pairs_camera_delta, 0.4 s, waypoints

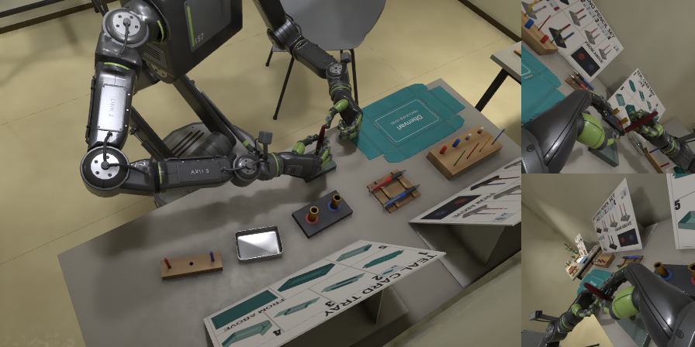R 150 -81 980, 49 -60 63, 85 49 -20, 9, tips 15 33 124, 24 57 125, 6 58 125, -10 43 56, -22 42 51. L 204 -120 1052, -59 67 -45, -80 -51 30, 30, tips 15 -24 124, 24 -70 126, 6 -69 125, -10 -40 66, -21 -39 59. Base. Camera 1640, 3 -54 -84

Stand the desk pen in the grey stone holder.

R: position x=+0 y=+4 z=+7 rotation rx=+0.0 ry=+0.0 rz=+0.0 grip=-9 thumb thumb_x=+1 thumb_y=+11 thumb_z=-3 index index_x=-1 index_y=-5 index_z=-2 middle middle_x=-1 middle_y=-5 middle_z=-2 ring ring_x=+0 ring_y=+0 ring_z=+0 little little_x=+1 little_y=-1 little_z=+1 | L: grip=+1 thumb thumb_x=+0 thumb_y=+1 thumb_z=+0 index index_x=+0 index_y=+0 index_z=+0 middle middle_x=+0 middle_y=+0 middle_z=+0 ring ring_x=+0 ring_y=+0 ring_z=+0 little little_x=+0 little_y=+0 little_z=+0 | base forward=+0 left=+0 turn_left=+0.0
